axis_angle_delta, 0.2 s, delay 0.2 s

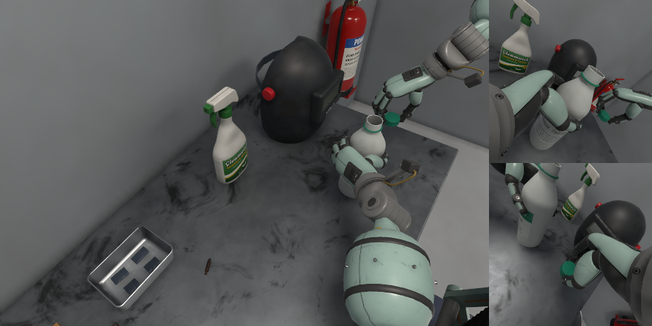R 473 -165 984, -1 0 -100, 86 51 -1, 29, tips 15 25 124, 21 69 126, 4 68 125, -12 62 122. L 478 -8 1006, -2 -91 -41, -100 3 -1, 63, tips 15 -9 124, 20 -86 125, 4 -88 125, -13 -90 121. Camera 365 554 1571, 42 -50 -76, -80 -59 -6

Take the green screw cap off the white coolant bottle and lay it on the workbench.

right position: 0.1 -0.4 -8.8; rotation: 0.29 -0.19 -0.94 0.8; gripper: 1.4; thumb: 0.3 3.2 -1.2; index: -0.1 -2.2 -0.8; middle: 0.1 -1.1 -0.4
left position: -0.1 0.0 0.1; rotation: 0.78 -0.59 -0.21 0.1; gripper: 4.8; thumb: 0.3 -3.5 -0.7; index: 0.0 1.8 -0.1; middle: 0.1 1.0 -0.2; ring: 0.1 0.7 0.0
